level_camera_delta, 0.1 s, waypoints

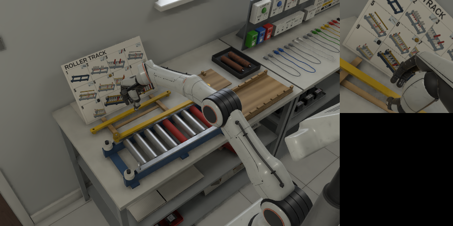R -180 1038 1128, 2 100 0, -61 1 80, 37, tips 22 37 176, 34 95 178, 9 96 178, -14 57 94, -31 55 84. Base. Camera 1106, 0 70 72, 100 0 0

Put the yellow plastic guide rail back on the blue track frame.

R500500501501502502501t500499500i500500500r500500500l501500500 B500501500
